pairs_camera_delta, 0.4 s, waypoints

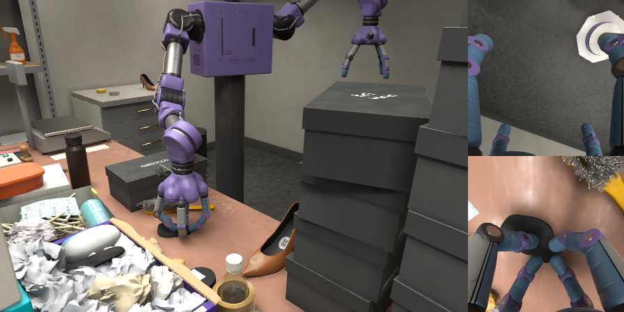R -145 210 974, -4 94 34, 100 2 6, 31, tips 0 -28 173, 20 0 173, 0 22 173, -20 0 173. L 544 -352 1402, 0 94 35, -89 16 -43, 195, tips 0 110 179, 110 0 179, 0 -110 179, -110 0 179. Camera 1297, 0 -94 -35

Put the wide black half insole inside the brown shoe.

R: position x=+1 y=+7 z=+5 rotation rx=+0.3 ry=+0.2 rz=-0.4 grip=+16 thumb thumb_x=+0 thumb_y=-6 thumb_z=+4 index index_x=+9 index_y=+0 index_z=+5 middle middle_x=+0 middle_y=+9 middle_z=+4 ring ring_x=-8 ring_y=+0 ring_z=+4 | L: position x=+0 y=+0 z=+0
